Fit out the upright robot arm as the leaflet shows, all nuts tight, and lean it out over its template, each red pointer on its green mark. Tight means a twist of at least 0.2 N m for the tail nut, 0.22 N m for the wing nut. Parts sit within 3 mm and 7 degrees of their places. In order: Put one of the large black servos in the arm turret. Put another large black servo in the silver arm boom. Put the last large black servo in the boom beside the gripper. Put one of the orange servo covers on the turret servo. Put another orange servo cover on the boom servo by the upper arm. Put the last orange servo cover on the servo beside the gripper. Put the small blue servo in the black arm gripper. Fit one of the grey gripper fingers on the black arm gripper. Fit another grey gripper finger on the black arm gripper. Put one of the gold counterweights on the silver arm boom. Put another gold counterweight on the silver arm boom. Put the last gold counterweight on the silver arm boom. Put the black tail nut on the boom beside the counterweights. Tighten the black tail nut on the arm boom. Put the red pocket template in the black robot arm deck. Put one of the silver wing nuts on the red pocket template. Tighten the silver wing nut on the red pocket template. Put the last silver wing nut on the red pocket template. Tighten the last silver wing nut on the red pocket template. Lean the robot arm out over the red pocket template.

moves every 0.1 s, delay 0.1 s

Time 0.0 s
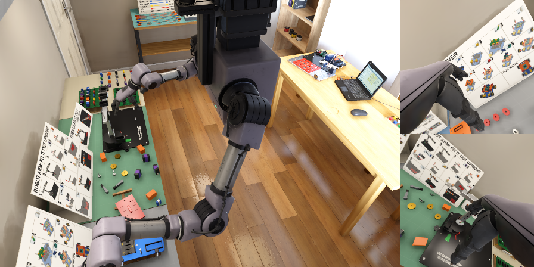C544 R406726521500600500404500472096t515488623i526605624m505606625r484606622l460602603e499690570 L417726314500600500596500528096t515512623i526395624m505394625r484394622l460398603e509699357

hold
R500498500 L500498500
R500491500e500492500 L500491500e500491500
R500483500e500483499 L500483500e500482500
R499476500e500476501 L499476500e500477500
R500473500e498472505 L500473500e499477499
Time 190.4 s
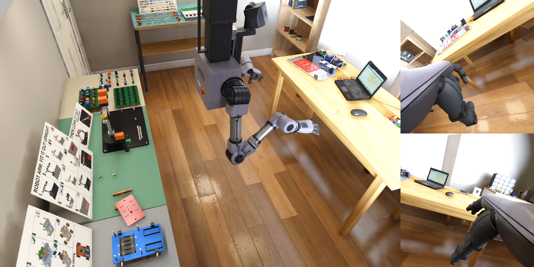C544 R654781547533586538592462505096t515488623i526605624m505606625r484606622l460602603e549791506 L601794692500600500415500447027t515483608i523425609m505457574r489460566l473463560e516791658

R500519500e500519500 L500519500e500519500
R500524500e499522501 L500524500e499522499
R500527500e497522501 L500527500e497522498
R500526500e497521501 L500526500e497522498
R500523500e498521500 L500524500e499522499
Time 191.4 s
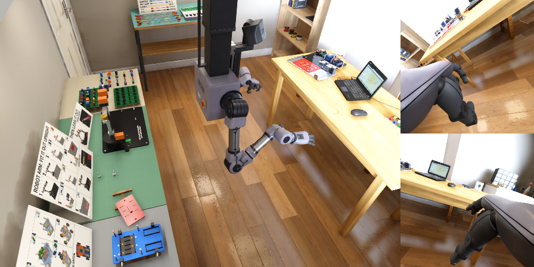C544 R654803547533586538592462505096t515488623i526605624m505606625r484606622l460602603e548813506 L601816692500600500415500447027t515483608i523425609m505457574r489460566l473463560e515812657

R500520500e500520500 L500520500e500520500
R500519500e501520500 L500519500e500520501
R500520500e500521500 L500520500e500521500
R500521500e500521500 L500521500e500521500
R500522500e500521500 L500522500e500521500
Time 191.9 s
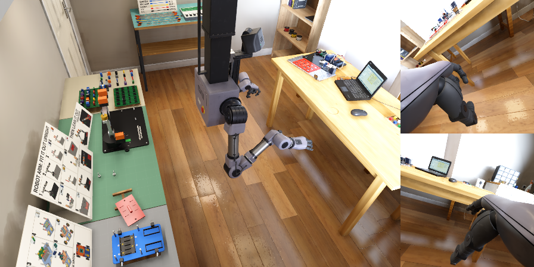C544 R654814547533586538592462505096t515488623i526605624m505606625r484606622l460602603e548823506 L601827692500600500415500447027t515483608i523425609m505457574r489460566l473463560e516823657

R500521500e500521500 L500521500e500521500
R500521500e500521500 L500521500e500521500
R500520500e500521500 L500520500e500521500
R500520500e500521500 L500520500e500521500
R500521500e500521500 L500521500e500521500
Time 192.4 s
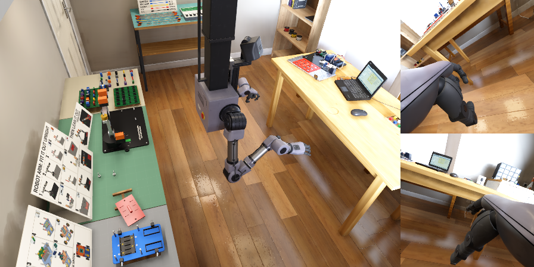C544 R654825547533586538592462505096t515488623i526605624m505606625r484606622l460602603e548835506 L601838692500600500415500447027t515483608i523425609m505457574r489460566l473463560e515834657

R500520500e501521499 L500520500e500521501
R500516500e503521499 L500516500e502521502
R500511500e504518499 L500511500e503517503
R500505500e502509500 L500506500e502509501
hold
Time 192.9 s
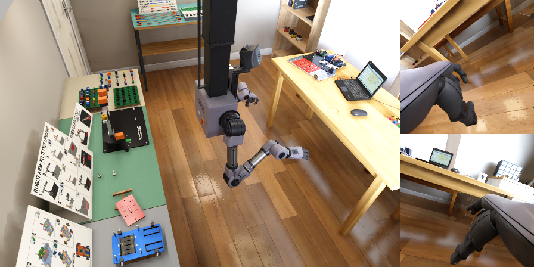C544 R654835547533586538592462505096t515488623i526605624m505606625r484606622l460602603e549846506 L600847692500600500415500447027t515483608i523425609m505457574r489460566l473463560e516845658

hold
L500501500
hold
hold
B501501502
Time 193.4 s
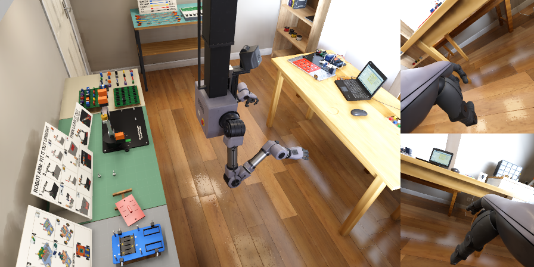C544 R654835547533586538592462505096t515488623i526605624m505606625r484606622l460602603e549846506 L601848692500600500415500447027t515483608i523425609m505457574r489460566l473463560e516845658

B504506509
B509512519
B513519529
B517526538
B521531545
